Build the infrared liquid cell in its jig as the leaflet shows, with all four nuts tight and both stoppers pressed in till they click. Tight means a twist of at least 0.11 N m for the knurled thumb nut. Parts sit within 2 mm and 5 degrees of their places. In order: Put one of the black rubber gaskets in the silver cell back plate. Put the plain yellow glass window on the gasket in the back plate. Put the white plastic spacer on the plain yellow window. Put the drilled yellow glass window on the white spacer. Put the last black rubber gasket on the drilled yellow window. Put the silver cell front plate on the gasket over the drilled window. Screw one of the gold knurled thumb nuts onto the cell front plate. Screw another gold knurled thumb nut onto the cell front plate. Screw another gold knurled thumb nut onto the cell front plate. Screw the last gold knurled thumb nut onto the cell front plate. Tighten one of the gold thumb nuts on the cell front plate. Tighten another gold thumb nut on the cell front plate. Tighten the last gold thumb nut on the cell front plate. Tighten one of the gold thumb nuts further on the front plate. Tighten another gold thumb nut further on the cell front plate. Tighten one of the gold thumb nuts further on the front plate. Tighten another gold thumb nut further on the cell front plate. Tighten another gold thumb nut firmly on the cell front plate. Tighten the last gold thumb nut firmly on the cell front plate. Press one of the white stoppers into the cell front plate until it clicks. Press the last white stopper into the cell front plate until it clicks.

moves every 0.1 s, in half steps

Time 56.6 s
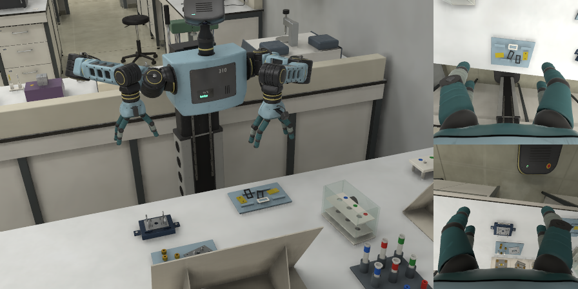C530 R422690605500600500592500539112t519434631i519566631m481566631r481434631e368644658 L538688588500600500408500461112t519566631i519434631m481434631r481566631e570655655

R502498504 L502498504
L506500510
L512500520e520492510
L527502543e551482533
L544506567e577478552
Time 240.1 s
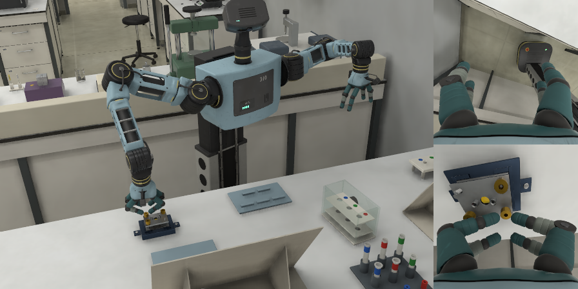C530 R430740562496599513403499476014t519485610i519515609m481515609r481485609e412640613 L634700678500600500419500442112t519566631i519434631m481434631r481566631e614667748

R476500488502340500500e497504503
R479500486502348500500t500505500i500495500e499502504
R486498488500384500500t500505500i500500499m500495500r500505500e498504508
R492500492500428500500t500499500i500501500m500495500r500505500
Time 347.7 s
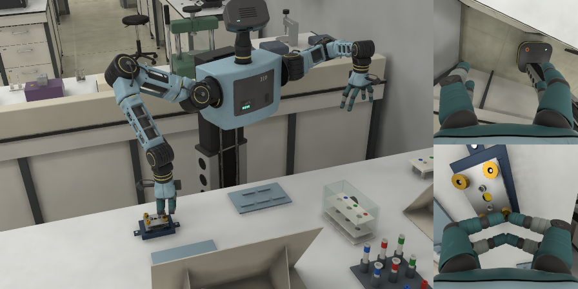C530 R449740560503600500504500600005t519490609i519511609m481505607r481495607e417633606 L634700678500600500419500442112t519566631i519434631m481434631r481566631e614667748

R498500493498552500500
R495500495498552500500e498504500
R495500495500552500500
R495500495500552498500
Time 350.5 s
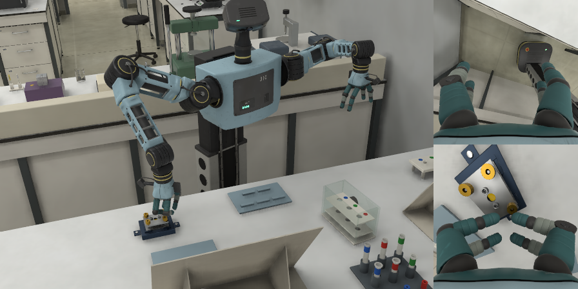C530 R450738556503600499519500598015t519485609i519515609m481514609r481486609e417634606 L634700678500600500419500442112t519566631i519434631m481434631r481566631e614667748

R511500480500388500500
R506502483500400500500
R505508489498428500500
R501514494498458500500
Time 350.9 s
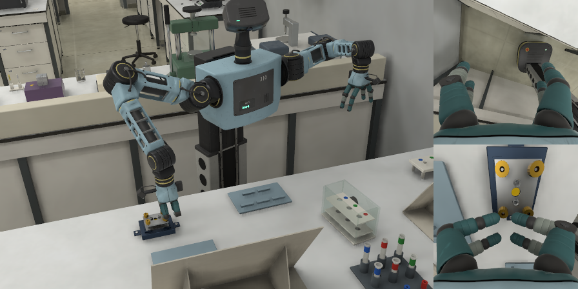C530 R451739553503600501468500595014t519485609i519515609m481515609r481485609e416637603 L634700678500600500419500442112t519566631i519434631m481434631r481566631e614667748

R500514498
hold
R500504502500498500500
R500500502
hold
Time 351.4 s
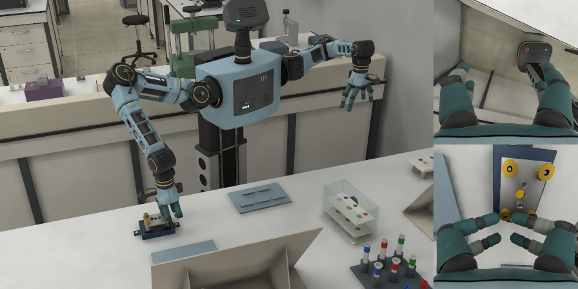C530 R452741553503600501463500593014t519485609i519515609m481515609r481485609e416639602 L634700678500600500419500442112t519566631i519434631m481434631r481566631e614667748

hold
R500498502
R500498502502502500500t500505500i500495500m500495500r500505500
hold
R500498500500502500500t500505500i500495500
R500500500500502500500t500499500i500495500m500495500r500505500
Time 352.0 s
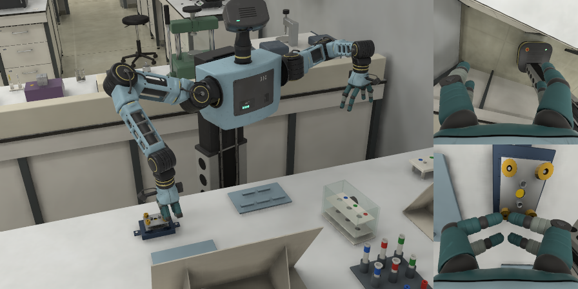C530 R452740553503600501464500593006t519489609i519511609m481510609r481490609e416639602 L634700678500600500419500442112t519566631i519434631m481434631r481566631e614667748

R500500502i500495500m500495500r500505500
R500500502500502500500i500500499
R500500500500504500500t500501500i500499499m500500499r500500499
Rt500506497i500494495m500495496r500505496
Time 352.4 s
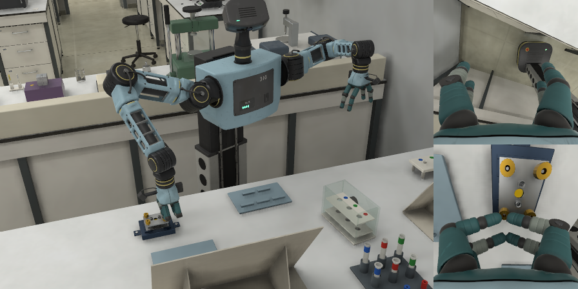C530 R452740553503600501466500594006t519488609i519510609m481507609r481493609e416639602 L634700678500600500419500442112t519566631i519434631m481434631r481566631e614667748

Rt500510493i500488490m500489490r500511490
R500500500500502500500t500511491i500484486m500486487r500514487
R500500500500502500500r500513489
Rt500511491i500483486m500488489
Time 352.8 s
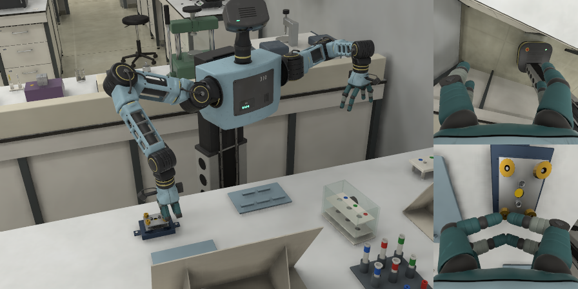C530 R452740553503600501467500594005t519488609i519510609m481505606r481495606e416639602 L634700678500600500419500442112t519566631i519434631m481434631r481566631e614667748

R500500502500502500500m500488490
hold
R500500500500506500500
R500500498500518500500
R501500496500532500500
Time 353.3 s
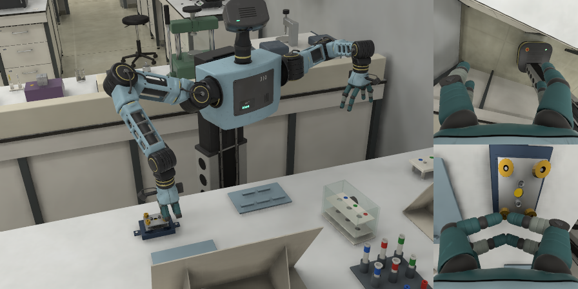C530 R452740553503600501470500595005t519488609i519509609m481505606r481495606e416639602 L634700678500600500419500442112t519566631i519434631m481434631r481566631e614667748

R501500494500542500500
R500500494500548500500
R500500494498550500500
R500500494498550500500
